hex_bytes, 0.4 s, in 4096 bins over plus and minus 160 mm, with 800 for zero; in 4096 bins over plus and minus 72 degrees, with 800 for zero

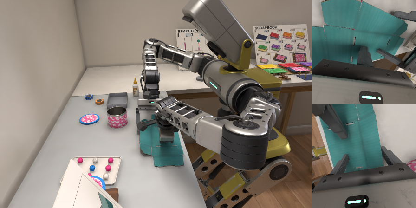R -30 501 790, -2 90 -43, -100 -4 -5, 96. L 19 505 722, -4 88 47, -3 -48 88, 0. Base. Camera 1321, -1 44 90, 100 3 0

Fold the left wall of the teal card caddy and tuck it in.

83F7777866DA7FF77C344800800800800800800FFF800800800
